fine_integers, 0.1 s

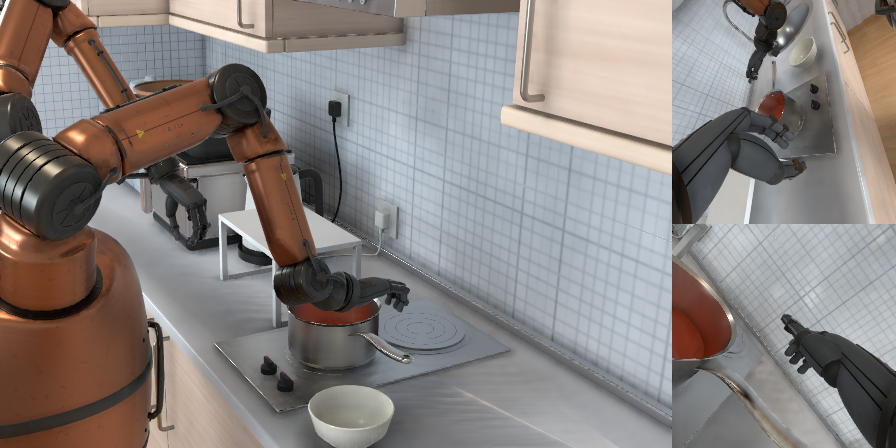R 578 -131 136, 46 8 -89, 87 15 46, 0, tips 55 80 67, 20 68 88, 4 70 93, -11 66 89. L 346 192 220, 1 2 -100, -58 81 1, 24, tips 13 -21 104, 20 -58 105, 5 -57 105, -8 -34 55. Camera -174 -1294 776, 47 82 -32, 87 -49 1
57820,-13141,13598,17888,21340,5234,0,5461,8008,6746,1973,6783,8766,405,7045,9314,-1120,6575,8917,34627,19233,22038,-9612,29773,182,2420,1301,-2081,10431,2010,-5796,10525,542,-5726,10536,-837,-3407,5496

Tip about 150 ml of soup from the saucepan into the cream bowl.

57910,-12962,11619,17861,21282,5282,0,5445,8014,6743,1977,6832,8844,402,7032,9309,-1140,6579,8935,33957,20723,22411,-8824,30138,81,2413,1299,-2051,10450,2009,-5857,10527,544,-5719,10539,-837,-3377,5418
